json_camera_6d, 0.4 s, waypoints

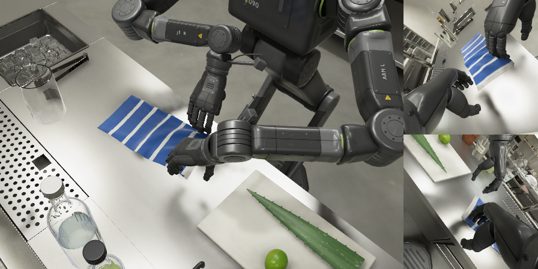R 28 -38 1084, 0 59 81, -42 74 -53, 53, tips 15 13 125, 21 81 125, 4 81 125, -13 80 122, -27 83 109. L -18 85 966, -1 65 76, 83 43 -35, 53, tips 15 -13 124, 21 -81 126, 4 -81 125, -12 -81 122, -27 -83 109. Camera 862, 0 -63 -78
{"right": {"position": [0.028, -0.038, 1.084], "rotation": [0.909, 0.340, -0.241, -0.417, 0.735, -0.534], "gripper": 0.053, "thumb": [0.015, 0.013, 0.125], "index": [0.021, 0.081, 0.125], "middle": [0.004, 0.081, 0.125], "ring": [-0.013, 0.080, 0.122], "little": [-0.027, 0.083, 0.109]}, "left": {"position": [-0.018, 0.085, 0.966], "rotation": [0.550, -0.634, 0.544, 0.835, 0.425, -0.350], "gripper": 0.053, "thumb": [0.015, -0.013, 0.124], "index": [0.021, -0.081, 0.126], "middle": [0.004, -0.081, 0.125], "ring": [-0.012, -0.081, 0.122], "little": [-0.027, -0.083, 0.109]}}

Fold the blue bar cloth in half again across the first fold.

{"right": {"position": [-0.027, -0.071, 1.077], "rotation": [0.999, 0.026, -0.029, -0.039, 0.773, -0.633], "gripper": 0.052, "thumb": [0.015, 0.013, 0.125], "index": [0.022, 0.080, 0.125], "middle": [0.004, 0.081, 0.125], "ring": [-0.013, 0.080, 0.122], "little": [-0.027, 0.082, 0.110]}, "left": {"position": [-0.032, 0.070, 0.964], "rotation": [0.559, -0.648, 0.517, 0.829, 0.439, -0.346], "gripper": 0.053, "thumb": [0.015, -0.013, 0.124], "index": [0.021, -0.081, 0.126], "middle": [0.004, -0.081, 0.125], "ring": [-0.012, -0.081, 0.122], "little": [-0.028, -0.083, 0.109]}}
